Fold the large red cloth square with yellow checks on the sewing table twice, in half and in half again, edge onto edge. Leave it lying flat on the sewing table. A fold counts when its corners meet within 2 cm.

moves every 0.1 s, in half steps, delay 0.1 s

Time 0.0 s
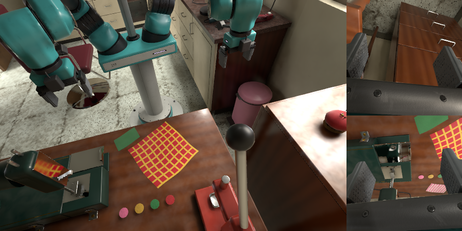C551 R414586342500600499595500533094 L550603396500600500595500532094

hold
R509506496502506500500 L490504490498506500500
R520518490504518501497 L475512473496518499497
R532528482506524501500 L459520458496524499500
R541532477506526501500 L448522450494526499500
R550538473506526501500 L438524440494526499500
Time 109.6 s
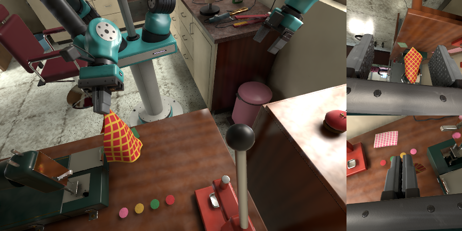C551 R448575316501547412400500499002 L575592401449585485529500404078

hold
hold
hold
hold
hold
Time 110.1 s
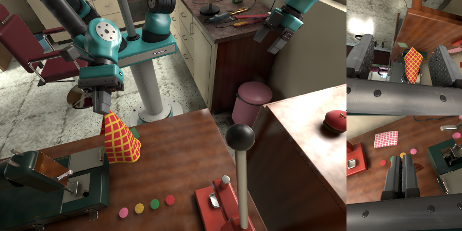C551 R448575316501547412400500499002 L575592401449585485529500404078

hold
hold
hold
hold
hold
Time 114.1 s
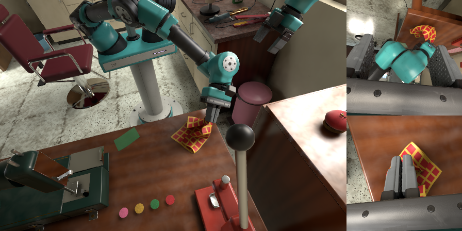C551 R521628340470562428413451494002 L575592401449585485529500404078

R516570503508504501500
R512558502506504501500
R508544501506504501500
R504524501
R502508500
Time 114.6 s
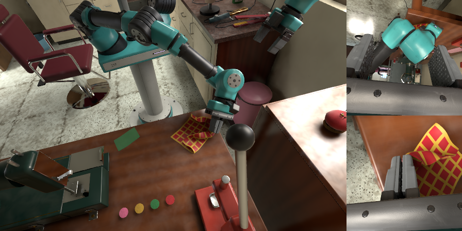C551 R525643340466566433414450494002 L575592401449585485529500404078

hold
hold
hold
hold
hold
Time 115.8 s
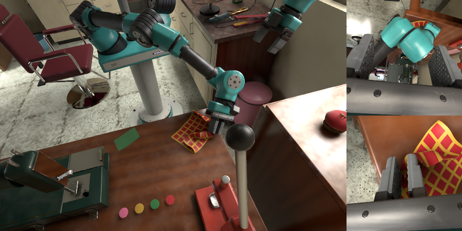C551 R525643340466566433414450494016 L575592401452586483532500405078

R500490502501502494503 L496500497503494496500
R500478502504504489500 L496500497503494494500
R500464502507506485500 L496502499501494494500
R495456503507508483500 L494502499501494496500
R493454505508508481505 L496502497503494496500
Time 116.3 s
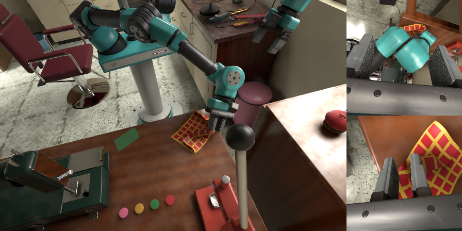C551 R525637341470571437409458496019 L574593400457588482538500407078

R491458506508510481500 L494502497503494496500
R489468506511514484504 L494502497501494496500
R479476506515520485500 L494502499501494496500
R467480504519526483504 L494502499503494496500
R455482504521528484500 L493502497503494496500
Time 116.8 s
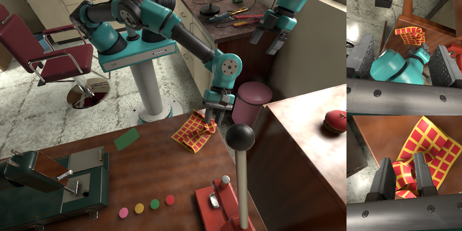C551 R521628342475582448404474506032 L572593400461590481543500410078

R444484504521528484503 L493502497501494496497
R441486501519528483500 L491504496501494496500
R439488499520528481504 L485508493503494496496
R442492497518526481500 L478514490503494494500
R448496496518524481500 L472518489503494494497
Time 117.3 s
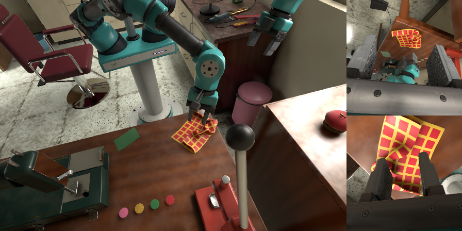C551 R505624343480593471405488527039 L569595398465592481548500412071

R454500495517524483500 L466524486503494496500
R456504494517522487505 L459528482503494496496
R456510494516522489500 L453532479501494496500
R457514492516522491503 L449534476501494496497
R457518490514522488500 L446538476503494496500
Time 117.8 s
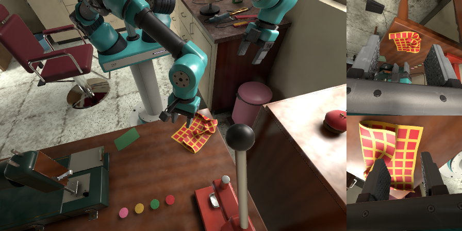C551 R493626341489599489411495546047 L558602393470593481553500415061

R459522492514520488500 L444540475503494496496
R459524492514522488500 L440544474503494496500
R463524491512522488505 L442542475503494496497
R467520492513520486500 L442540475503494496500
R473518493513520486500 L440542474503494496496
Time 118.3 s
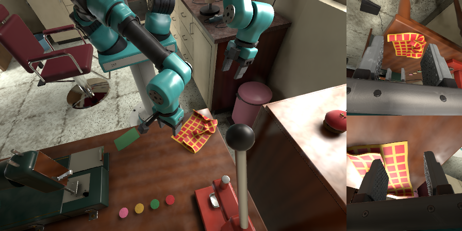C551 R482632339499600503422498562052 L543613387474595482558500418054

R481514494511520486500 L444542475503494496500
R488512498511520486503 L446542476503494496497
R494506499508516489500 L447538478501494496500
R498502500505508495500 L451534479501494496496
R500500500 L459528480503494496500
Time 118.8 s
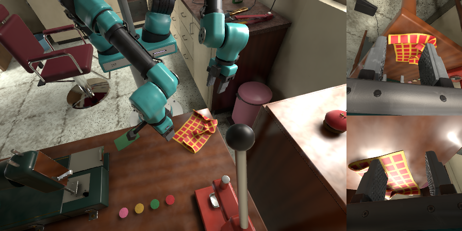C551 R478635338512599511433500574055 L528624380479596483562500422044

R500502500500500498500 L464528485502494498497
L470522488502494498500
L479516490503494496500
L489508494
hold
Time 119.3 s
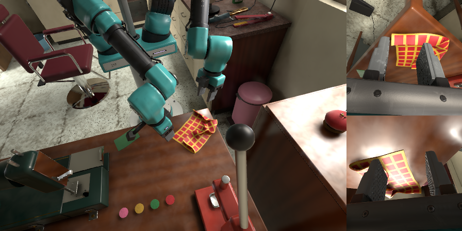C551 R478635338513598512433500574055 L520630376482597484567500426040

hold
R516508503505494497496 L483508481497494504500
R533518508510488492492 L467518459493486507503
R547526511512486488500 L455526445490484508500
R551526512510486488496 L454526443490486508500
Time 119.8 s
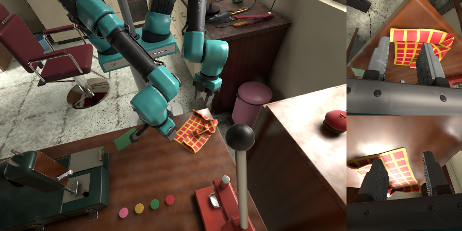C551 R483637339516597517429500570047 L515633371480596480571500430043

R543526510510484490500 L458530451490486508500
R531524508512486490500 L468532464490486508500
R515520505507492493500 L485536481495490505500
R504518501 L497538493
R500516500500500500500 L500534500
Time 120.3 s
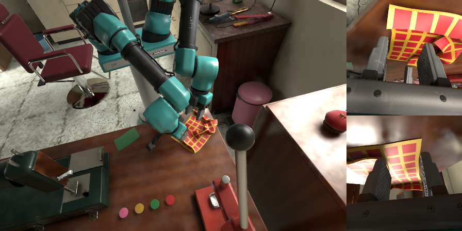C551 R491643341521594527422500562043 L507642361477593471579500438043

R500516500 L500526500
R500512500 L500518500
R500512500 L500514502
R500510500 L500510502
hold
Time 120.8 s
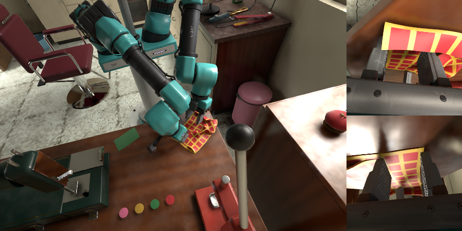C551 R491646341522594526422501562043 L507646361477593471579500438043

hold
hold
R500510502502500502490 L500510502500500500490
R500510502502500502490 L500512502500500500490
R500510502502500500490 L500510502500500500490
R498508502502500500490 L500510500500500500490
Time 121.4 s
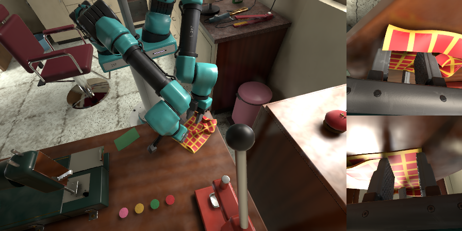C551 R492646341522594526422501562032 L507646361477593471579500438032

R497510504504500503490 L500510500500500500490
R497510504504500503490 L500512502500500500490
R499510504502500502490 L498510502500502500490
R497510504502500502492 L498510500500502500492
R497508504502500500493 L500508500500500500493
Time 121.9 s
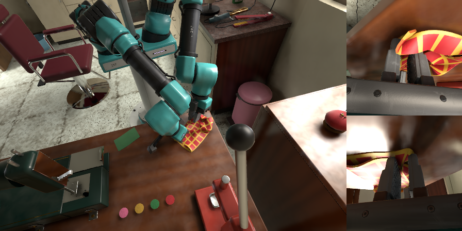C551 R492646341521594526422501562011 L507646361477593471578500438006

R498508502502500500494
R498508502502500502494 L500508502500500500495
R498508502502500502495
R498508502502500500495
hold
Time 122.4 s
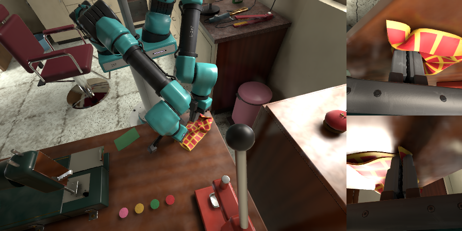C551 R492646341522594526422501562002 L507646361477593471578500438002

hold
R498494502502502502500 L500496502
R496478501502506502500 L502480500502504500500
R494454497500512500500 L503456493500514500500
R493434493500520500500 L507436483500522500500
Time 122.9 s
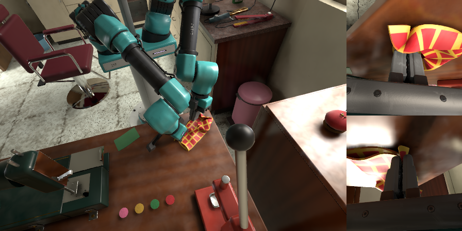C551 R491642341523594526425500566002 L507642360476593472576500434002

R492416490500526500500 L509418475500526500500
R490410490500528500500 L509412471502526500500
R487406492500528500500 L506408471502528500500
R485408495500530502500 L504408470500532500500
R486418497500532502500 L501418474500532500500
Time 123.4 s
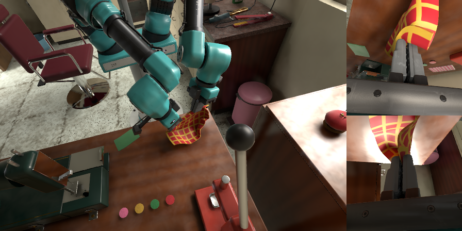C551 R488618339528594519445500583002 L509617353469593479556500417002

R488434500500530500500 L502436480500530500500
R489446506500528500500 L501448486500528500500
R490454512500526500500 L500456488500526500500
R492464513500524500500 L500466490500526500500
R492472511500524500500 L500474492500524500500
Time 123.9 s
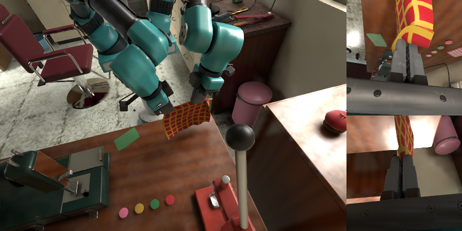C551 R485604341532594511468500595002 L509603349465593488532500405002

R495484507500516500500 L501486496500516500500
hold
hold
hold
hold
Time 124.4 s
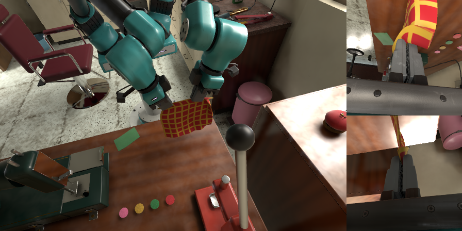C551 R485602342533594509475500597002 L509602348464593490526500403002

hold
hold
hold
hold
hold
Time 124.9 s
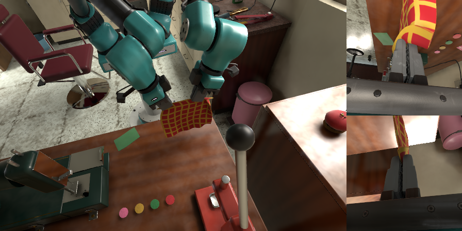C551 R485602342533594509474500597002 L509602348464593490526500403002

hold
hold
hold
hold
hold
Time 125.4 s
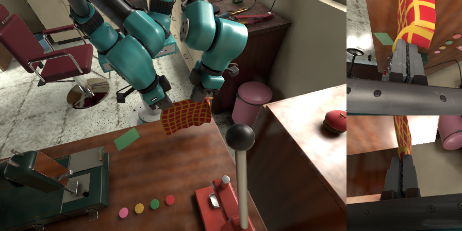C551 R485602342533594509474500597002 L509602348464593490526500403002

hold
hold
hold
hold
hold
